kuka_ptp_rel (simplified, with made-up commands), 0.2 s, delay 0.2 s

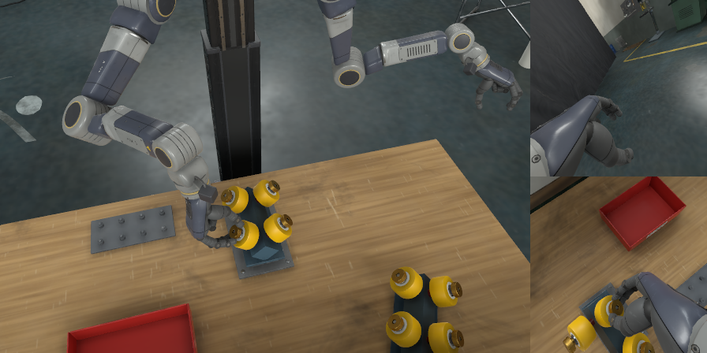R joints 43 53 -70 90 52 -89 109, 525 -129 125, 1 71 -71, 38 -66 -65, 21, tips 15 28 124, 24 64 125, 6 65 126, -10 42 56, -22 42 51. L joints 92 23 -18 85 24 -58 -15, 266 698 80, 19 16 -97, -49 -84 -23, 62, tips 15 -8 124, 24 -85 125, 6 -85 125, -10 -40 67, -21 -39 59. Torso joints 665. Base. Camera 1009 -187 870, -63 16 -76, 26 97 0

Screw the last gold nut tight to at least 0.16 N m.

R: PTP_REL {A1 -0.64, A2 0.33, A3 0.32, A4 -0.69, A5 0.36, A6 -0.78, A7 1.08}
R: GRIP(5.9)
L: GRIP(62.0)
